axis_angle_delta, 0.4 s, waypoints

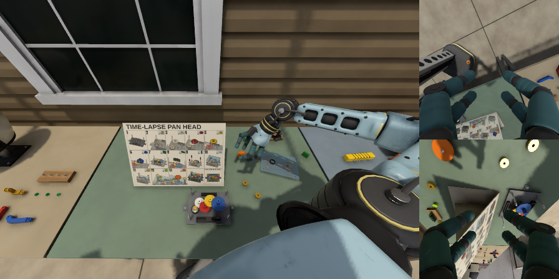R 364 -335 198, 16 42 -89, -93 37 1, 42, tips 18 -29 131, 19 29 131, -19 29 131, -19 -29 131. L 236 471 372, 0 0 -100, 82 57 0, 40, tips 19 28 131, 19 -28 131, -19 -28 131, -19 27 131. Base. Head -30 48. Camera 119 -39 674, 58 -33 -74, -50 -87 0

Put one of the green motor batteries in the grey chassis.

right position: -0.2 -11.7 -1.6; rotation: 0.01 -0.01 -1.00 43.6; gripper: 4.2; index: 0.0 0.0 0.0; middle: 0.0 0.0 0.0; ring: 0.0 0.0 0.0
left position: 0.0 0.0 0.0; gripper: 4.0; thumb: 0.0 0.0 0.0; index: 0.0 0.0 0.0; middle: 0.0 0.0 0.0; ring: 0.0 0.1 0.0
base: 0.0 0.0 0.0
